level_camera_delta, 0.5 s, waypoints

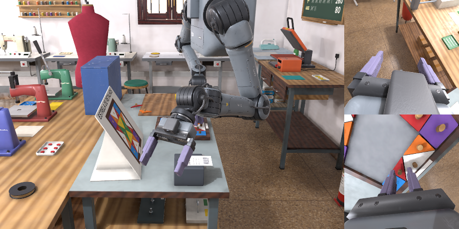R 129 593 1511, 0 100 0, 72 0 70, 30. L -29 393 709, -40 64 -66, -86 0 51, 94. Base. Camera 1489, 0 34 94, 100 0 0

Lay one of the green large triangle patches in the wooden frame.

R501492683500500500500 L500500500 B500500500
